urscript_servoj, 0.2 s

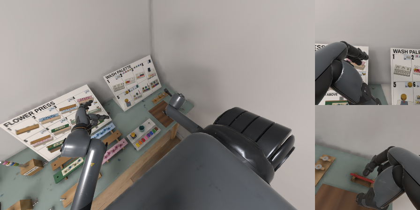R joints -21 26 -4 112 -15 -74 113, 430 -463 908, 42 3 -91, -2 -100 -4, 22, tips 17 20 123, 26 73 125, 6 44 75, -13 40 67. L joints 2 16 -39 117 -19 -44 82, 548 -7 1073, 42 -64 -65, -91 -29 -30, 96, tips 17 13 122, 29 -106 123, 6 -107 125, -18 -107 121. Torso joints 787. Base. Camera 108 -47 1534, 48 -38 -79, -62 -78 0
servoj([-0.3586, 0.4523, -0.0660, 1.9555, -0.2673, -1.2960, 1.9640]) # right
rq_move(197) # right
set_thumb([0.017, 0.020, 0.123]) # right
set_index([0.026, 0.073, 0.125]) # right
set_middle([0.006, 0.044, 0.075]) # right
set_ring([-0.013, 0.040, 0.067]) # right
servoj([0.0325, 0.2848, -0.6862, 2.0435, -0.3395, -0.7668, 1.4375]) # left
rq_move(0) # left
set_thumb([0.017, 0.013, 0.122]) # left
set_index([0.029, -0.106, 0.123]) # left
set_middle([0.006, -0.107, 0.125]) # left
set_ring([-0.018, -0.107, 0.121]) # left
set_torso([0.787])
set_base([0.000, 0.000, 0.0000])

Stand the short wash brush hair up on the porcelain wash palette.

servoj([-0.3158, 0.4027, -0.0139, 1.8848, -0.2474, -1.3156, 2.0428]) # right
rq_move(195) # right
set_thumb([0.017, 0.019, 0.124]) # right
set_middle([0.006, 0.043, 0.074]) # right
servoj([0.0308, 0.2844, -0.6862, 2.0402, -0.3415, -0.7626, 1.4386]) # left
set_torso([0.788])
set_base([0.000, 0.000, 0.0001])
